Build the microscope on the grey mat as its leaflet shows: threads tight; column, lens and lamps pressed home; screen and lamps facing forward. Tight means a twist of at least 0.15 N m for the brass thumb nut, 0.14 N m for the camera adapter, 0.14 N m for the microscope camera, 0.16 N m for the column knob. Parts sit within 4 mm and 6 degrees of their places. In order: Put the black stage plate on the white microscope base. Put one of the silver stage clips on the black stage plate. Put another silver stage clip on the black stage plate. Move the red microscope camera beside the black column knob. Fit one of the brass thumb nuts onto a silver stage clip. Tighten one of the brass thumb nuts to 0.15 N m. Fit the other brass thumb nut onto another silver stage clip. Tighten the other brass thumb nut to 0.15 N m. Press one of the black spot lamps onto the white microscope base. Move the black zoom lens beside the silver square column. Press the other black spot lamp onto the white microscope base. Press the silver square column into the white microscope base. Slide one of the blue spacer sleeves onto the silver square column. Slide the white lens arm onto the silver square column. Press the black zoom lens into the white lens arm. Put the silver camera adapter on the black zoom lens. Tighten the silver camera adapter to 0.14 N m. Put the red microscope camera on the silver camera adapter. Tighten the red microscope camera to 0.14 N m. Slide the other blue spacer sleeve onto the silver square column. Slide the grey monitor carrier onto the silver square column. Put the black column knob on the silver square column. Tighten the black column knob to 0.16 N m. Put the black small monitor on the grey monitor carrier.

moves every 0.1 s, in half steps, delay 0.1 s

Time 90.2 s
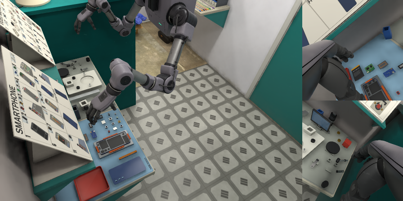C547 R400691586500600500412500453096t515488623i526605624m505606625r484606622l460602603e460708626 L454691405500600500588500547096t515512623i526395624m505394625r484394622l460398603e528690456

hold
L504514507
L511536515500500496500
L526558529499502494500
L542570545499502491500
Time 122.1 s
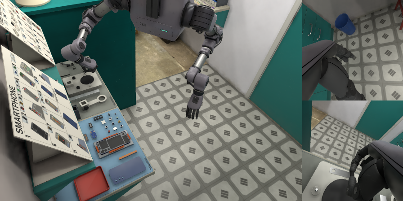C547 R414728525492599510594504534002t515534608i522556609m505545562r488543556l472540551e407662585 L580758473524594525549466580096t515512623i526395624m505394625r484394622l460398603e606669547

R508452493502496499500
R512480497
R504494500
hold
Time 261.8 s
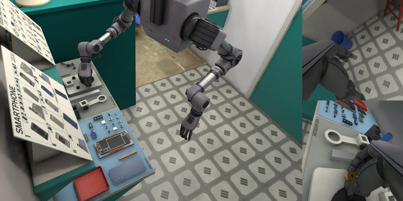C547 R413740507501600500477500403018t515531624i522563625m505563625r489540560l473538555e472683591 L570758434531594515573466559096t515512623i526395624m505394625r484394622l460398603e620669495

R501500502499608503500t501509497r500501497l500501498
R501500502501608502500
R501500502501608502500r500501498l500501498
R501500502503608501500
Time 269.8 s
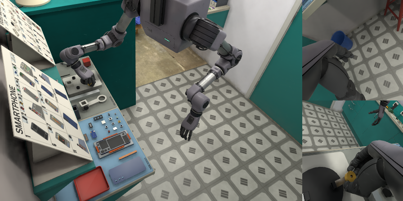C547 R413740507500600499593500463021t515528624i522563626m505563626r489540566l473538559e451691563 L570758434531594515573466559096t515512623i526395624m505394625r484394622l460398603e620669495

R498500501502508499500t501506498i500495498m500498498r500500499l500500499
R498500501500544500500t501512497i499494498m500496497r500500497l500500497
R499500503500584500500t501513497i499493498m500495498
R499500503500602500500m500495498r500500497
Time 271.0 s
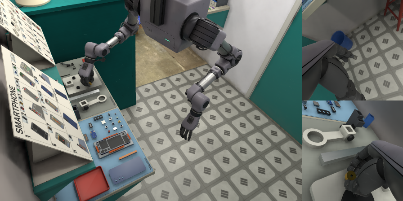C547 R413740507501600500441500419018t515531624i522563626m505563625r488541557l473539553e486690582 L570758434531594515573466559096t515512623i526395624m505394625r484394622l460398603e620669495

R500500500501608502500r500501499l500501499
R502500499503608501500
R502500499503608501500
R501500502503606501500
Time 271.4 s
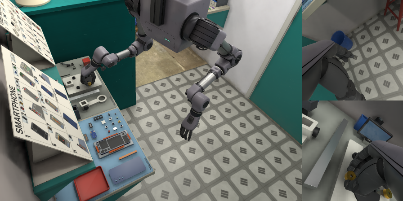C547 R413740506500600499401500487018t515530624i522563626m505563625r488542556l472540552e505700554 L570758434531594515573466559096t515512623i526395624m505394625r484394622l460398603e620669495

R501500502503606501500
R500500500502606499500
R500500500502608499500t500507498i499493498m500496499r500501500
R502500499502606499500t500503499i500498499m500499499r500501500
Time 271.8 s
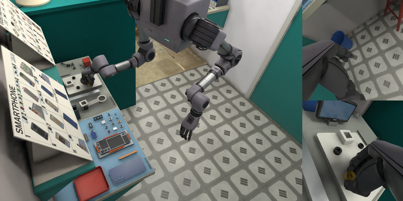C547 R413740506500600499421501562018t516530624i522563626m505562625r488542556l472540552e500702533 L570758434531594515573466559096t515512623i526395624m505394625r484394622l460398603e620669495

R502500499502592499500t501500500i500501500m500501500r500499500
R503500501502516499500t500499500i500501500m500501500r500499500
R503500501502438499500i500501500m500501500
R504502502502402499500t500499500i500501500m500501500
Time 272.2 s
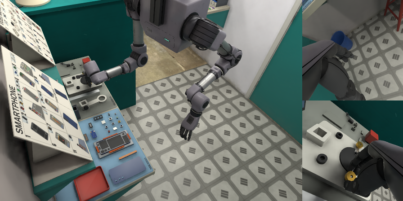C547 R413740506499600499447500585021t516529624i522565626m505564625r488542556l472540552e497702530 L569758434531594515573466559096t515512623i526395624m505394625r484394622l460398603e620669495

R500500500500394500500t500497500i500503500m500503500
R500500500500390500500t500495500i501506499m500505500r500499503l500499502
R501498502498390501500t500496500i501505499r500499505l500499504
R501498502498394501500i500502499r500499507l501498505
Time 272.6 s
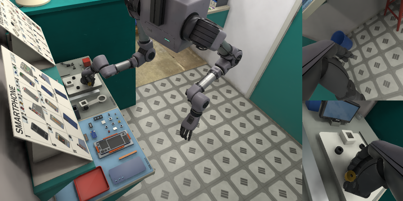C547 R413741506501600501402501522029t516525624i522569626m505568625r488541557l472539553e505700548 L570758434531594515573466559096t515512623i526395624m505394625r484394622l460398603e620669495

R500498500498392501500r500499506l500499505
R500498500498392501500t499500500i500499500r500499505l500499504
R499498503498394501500
R498498501497392499500
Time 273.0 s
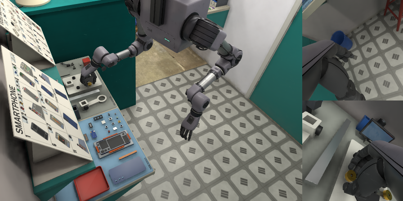C547 R414741507500600501416500446031t515524624i523570625m505569625r489540565l473538559e493694576 L570758434531594516573466559096t515512623i526395624m505394625r484394622l460398603e620669495

R500498500497392499500
R500498500497392499500
R500498500498392497500
R497496499498392497500
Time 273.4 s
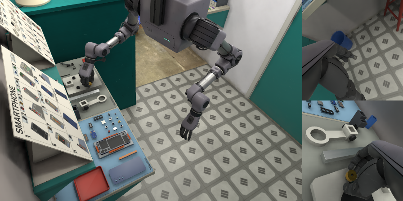C547 R414741507499600501480501402031t515524624i523570625m505569625r489540566l473537559e466681592 L570758434531594516573466559096t515512623i526395624m505394625r484394622l460398603e620669495

R497496499499392498500
R499496498499392498500
R499498498498390497500t500501500i500499500m500499500
R498498497498392497500t500504500i500496500m500495500
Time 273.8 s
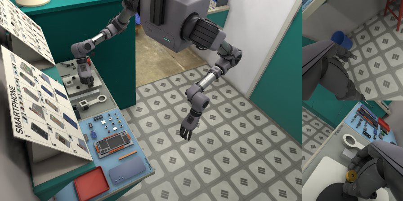C547 R413741507499600500557501418031t515524624i523570625m505569625r489540566l473537559e453684579 L570758434531594515573466559096t515512623i526395624m505394625r484394622l460398603e620669495

R498498497501400497500
R501496497502436499500t500504500i500496500m500495500
Rt500504500i500496500m500495500
R499500503502496499500t500499500i500496500m500495500
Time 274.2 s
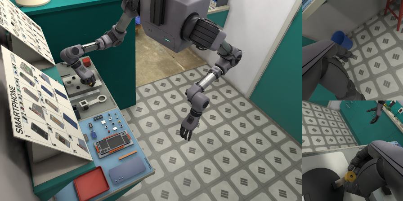C547 R413740507499600499593500463022t515528624i522566625m505564625r489540566l473537559e451691563 L570758433531594515573466559096t515512623i526395624m505394625r484394622l460398603e620669495

R500500500i500496500m500500499
R500500500500506500500t501501500i500501500m500499499
R499500503500544500500t501507499i500498500m500497499
R499500503500584500500t501511498i500497499m500495499r500500497l500500498
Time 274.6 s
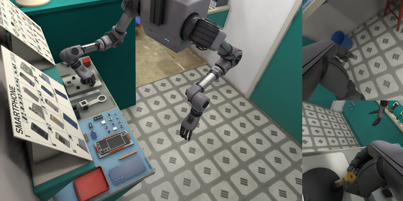C547 R413740507500600500590500457022t515527624i522564625m505563625r489540566l473537559e451689567 L570758434531594515573466559096t515512623i526395624m505394625r484394622l460398603e620669495

R501500502500602500500t501508498
R501500502498606501500t501507498i500495498m500493497r500500497l500500497
R501500502498608501500t502508498r500500497
R501500502498608501500t501509498i500494498m500492497l500500498
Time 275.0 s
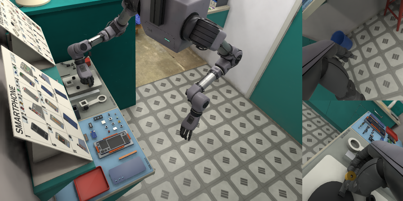C547 R413740507500600501537501407018t515531624i522564625m505563625r489540563l473537557e457680588 L570758434531594515573466559096t515512623i526395624m505394625r484394622l460398603e620669495

R503500501498608501500t501510497r500500497l500500498
R503500501498608501500r500501497l500500498
R502500499498606501500l500501498
R502500499499606503500r500501498l500501498
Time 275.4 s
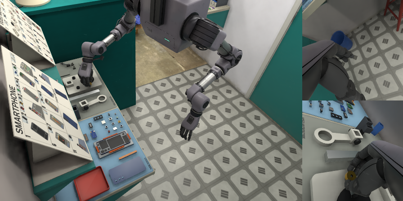C547 R413740507501600500458501409018t515531624i522564625m505563625r489540559l473538554e479687588 L570758434531594515573466559096t515512623i526395624m505394625r484394622l460398603e620669495

R500500500499608503500
R500500500501608502500m500492497r500501498l500501498
R501500502503610501500
R500500500503606501500
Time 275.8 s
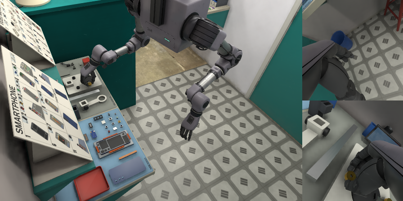C547 R413740506501600499406500467018t515531624i522563625m505563625r488541557l473539552e502698561 L570758434531594515573466559096t515512623i526395624m505394625r484394622l460398603e620669495

R500500500503608501500r500501499l500501499
R500500500503606501500
R500500500503606501500
R501500502502606499500t501508498i500495499m500495498
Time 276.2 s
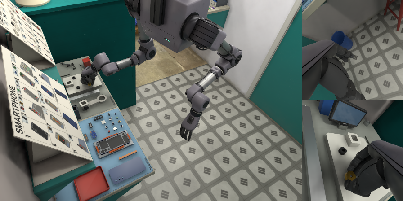C547 R413740506500600499410500544018t515530624i522563625m505562625r488543556l472540551e503702538 L570758434531594515573466559096t515512623i526395624m505394625r484394622l460398603e620669495

R500500500502610499500t500503500i500499500m500498500
R500498500502592499500t500499500i500501500m500501500
R502498499502518499500
R503500501502436499500i500501500m500501500
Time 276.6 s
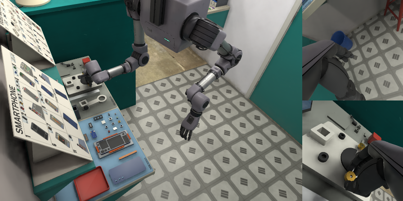C547 R412740506499600499459500591020t515529624i522564625m505564626r488543555l472540551e493702528 L570758434531594515573466559096t515512623i526395624m505394625r484394622l460398603e620669495

R505502501502400499500t500499500i500502500m500501500
R503502501502392499500t500497500i500503500m500503500
R500500500500390500500t500496500i500504500m500504500
R501498502498392501500t500497500
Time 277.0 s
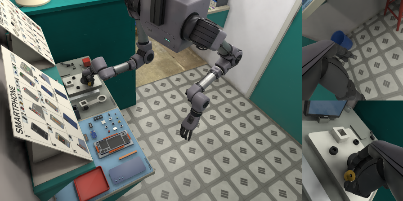C547 R413741506501600501409500542025t515527624i522567625m505566626r488543555l472540551e505701542 L570758434531594515573466559096t515512623i526395624m505394625r484394622l460398603e620669495

R501498502498392501500i500502500m500503500r500498505l500499504
R498498501498394501500t500499500r500499505
R498498501498394501500r500499505l500499505
R501498502497394499500r500499506l500499505
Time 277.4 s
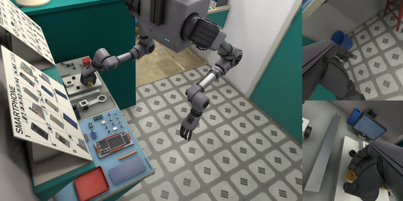C547 R413740507500600501407500463030t515525624i523570625m505569626r488541560l473539554e498696569 L570758434531594516573466559096t515512623i526395624m505394625r484394622l460398603e620669495

R501498502497392499500
R498498501497394499500r500499504l500499503
R500500500499392498500
R500498500498392497500r500500501
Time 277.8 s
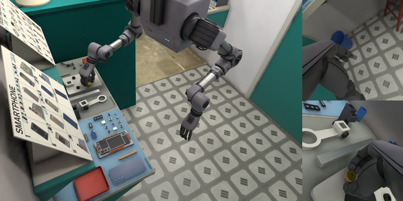C547 R413741507499600501462501407030t515524624i523570625m505569626r489540565l473538559e472683591 L570758434531594516573466559096t515512623i526395624m505394625r484394622l460398603e620669495

R497498499498394497500
R496498500499392498500
R499496498499394498500
R499496498498394497500t500501500i500499500m500498499
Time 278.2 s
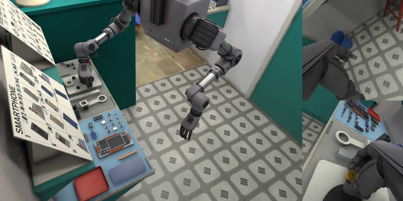C547 R413741507498600501540501408030t515524624i523570625m505569626r489540566l473538559e455682584 L570758434531594515573466559096t515512623i526395624m505394625r484394622l460398603e620669495

R499498498501392497500t500504500i500496500m500494499
R499498498501400497500m500495500
R501498497501434497500t500504500i500496500m500496500
Rt500503500i500496500m500502500
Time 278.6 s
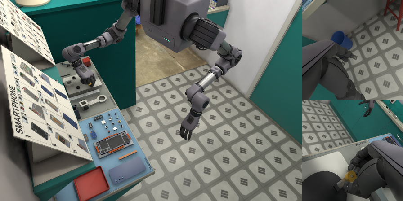C547 R413740507499600498591500459023t515528624i522566625m505565625r489540566l473538559e451691564 L570758434531594515573466559096t515512623i526395624m505394625r484394622l460398603e620669495

Rt500498500i500496500
Rt500498500i500495500
R499500498502506499500t500501500i500499500m500499500
R500500500500544500500t501507499i500498499m500496499r500500499l500500499
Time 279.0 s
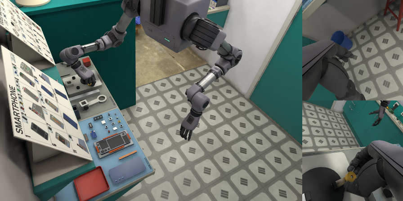C547 R413740507500600499593500463023t515527624i522563626m505567625r489540566l473538559e451691563 L570758434531594515573466559096t515512623i526395624m505394625r484394622l460398603e620669495

R498500501501586502500t501511498i500496499m500494499r500500497l500500497
R500500504500604500500t501509498m500496499
R503500501497608499500t501508498i500494498m500496499r500500497
R502500499498606501500t501508498i499493497m500495498r500500497l500500498
